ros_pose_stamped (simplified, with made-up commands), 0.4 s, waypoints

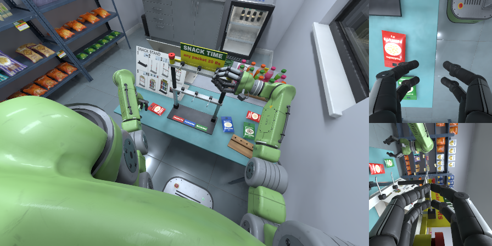R 554 80 400, 2 100 -2, 4 2 100, 0, tips 19 -6 146, 18 7 146, -18 7 146, -18 -7 146. L 405 464 123, 0 0 -100, -100 0 0, 45, tips 18 31 146, 18 -30 146, -18 -30 146, -18 30 146. Base. Camera 95 28 752, 47 21 -86, 40 -92 0
right_pose: {position: {x: 0.5536, y: 0.0805, z: 0.3995}, orientation: {x: -0.020, y: -0.713, z: -0.700, w: 0.007}}
right_gripper: {position: 0.0000}
right_thumb: {thumb_x: 0.0186, thumb_y: -0.0062, thumb_z: 0.1458}
right_index: {index_x: 0.0184, index_y: 0.0070, index_z: 0.1459}
right_middle: {middle_x: -0.0184, middle_y: 0.0069, middle_z: 0.1459}
right_ring: {ring_x: -0.0184, ring_y: -0.0068, ring_z: 0.1457}
left_pose: {position: {x: 0.4047, y: 0.4636, z: 0.1231}, orientation: {x: -0.708, y: 0.706, z: -0.001, w: 0.001}}
left_gripper: {position: 0.0455}
left_thumb: {thumb_x: 0.0185, thumb_y: 0.0311, thumb_z: 0.1460}
left_index: {index_x: 0.0184, index_y: -0.0304, index_z: 0.1462}
left_middle: {middle_x: -0.0184, middle_y: -0.0302, middle_z: 0.1464}
left_ring: {ring_x: -0.0184, ring_y: 0.0300, ring_z: 0.1462}
base: {forward: 0.0000, left: 0.0000, turn_left: 0.000}

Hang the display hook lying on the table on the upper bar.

right_pose: {position: {x: 0.5563, y: 0.0808, z: 0.3989}, orientation: {x: -0.022, y: -0.716, z: -0.698, w: 0.003}}
right_gripper: {position: 0.0005}
right_thumb: {thumb_x: 0.0170, thumb_y: 0.0148, thumb_z: 0.1329}
right_index: {index_x: 0.0194, index_y: -0.0210, index_z: 0.1289}
right_middle: {middle_x: -0.0174, middle_y: -0.0241, middle_z: 0.1259}
right_ring: {ring_x: -0.0174, ring_y: 0.0202, ring_z: 0.1297}
left_pose: {position: {x: 0.4047, y: 0.4636, z: 0.1231}, orientation: {x: -0.708, y: 0.706, z: 0.000, w: 0.001}}
left_gripper: {position: 0.0451}
left_thumb: {thumb_x: 0.0184, thumb_y: 0.0309, thumb_z: 0.1460}
left_index: {index_x: 0.0184, index_y: -0.0301, index_z: 0.1462}
left_middle: {middle_x: -0.0184, middle_y: -0.0303, middle_z: 0.1463}
left_ring: {ring_x: -0.0184, ring_y: 0.0294, ring_z: 0.1460}
base: {forward: -0.0001, left: 0.0000, turn_left: 0.000}
